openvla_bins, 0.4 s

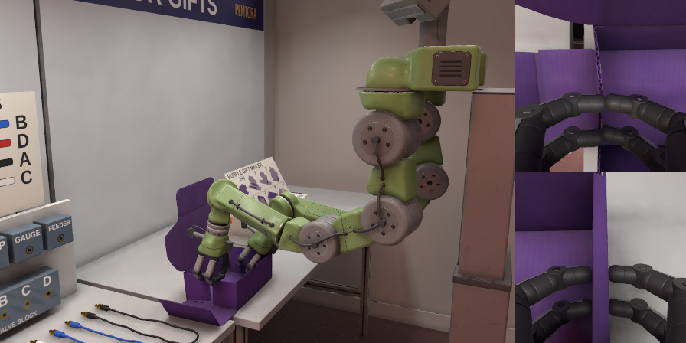R -37 307 1599, -48 80 37, 39 -18 90, 13, tips 18 -14 128, 18 14 129, -18 14 128, -18 -15 128. L -130 302 1378, -16 95 27, 44 -17 88, 0, tips 18 10 130, 18 -2 127, -18 -5 126, -18 7 132. Base. Camera 635, 0 -98 -20

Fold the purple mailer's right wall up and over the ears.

129 139 130 128 128 128 25 128 128 128 128 128 128 128 128 128 128 129 128 128 128 128 128 128 128 1 128 128 128 128 128 128 128 128 128 128 128 128 128 128 128
